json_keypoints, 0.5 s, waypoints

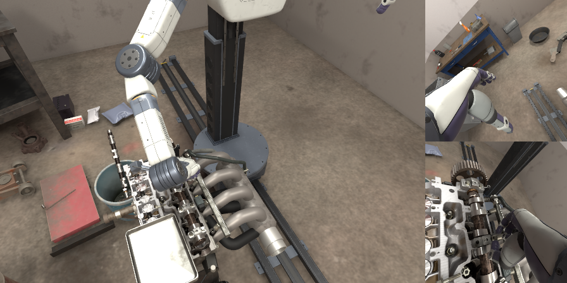R 434 -438 742, 0 0 -100, -76 66 0, 6, tips 17 32 106, 18 63 108, 7 44 74, -10 40 66, -22 39 59. L 625 -13 1258, 0 0 -100, -100 0 0, 96, tips 15 12 123, 21 -106 124, 4 -106 125, -13 -107 122, -28 -104 102. Base. Camera 920 -563 1474, -61 29 -74, 44 90 -1
{"right": {"points": [434.3, -438.1, 862.2, 444.3, -446.5, 742.2, 424.3, -429.2, 742.2], "thumb": [17.1, 31.8, 106.0], "index": [17.8, 62.9, 108.1], "middle": [6.5, 43.6, 74.0], "ring": [-9.7, 40.4, 65.7], "little": [-21.7, 39.3, 59.2]}, "left": {"points": [624.7, -13.2, 1378.5, 566.7, -13.2, 1258.5, 682.7, -13.2, 1258.5], "thumb": [15.0, 12.0, 123.1], "index": [21.1, -105.6, 124.2], "middle": [4.0, -106.2, 125.3], "ring": [-12.6, -106.9, 121.5], "little": [-28.2, -104.4, 102.2]}, "base": [0.0, 0.0, 0.000]}

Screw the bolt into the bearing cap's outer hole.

{"right": {"points": [434.5, -437.7, 861.1, 441.9, -444.4, 741.1, 426.8, -431.2, 741.2], "thumb": [18.1, 34.0, 106.8], "index": [19.1, 54.2, 108.3], "middle": [6.5, 43.9, 73.5], "ring": [-9.8, 40.3, 65.2], "little": [-21.5, 39.4, 59.3]}, "left": {"points": [625.0, -12.9, 1378.3, 566.9, -12.9, 1258.3, 682.9, -12.9, 1258.3]}, "base": [-0.1, 0.0, 0.000]}
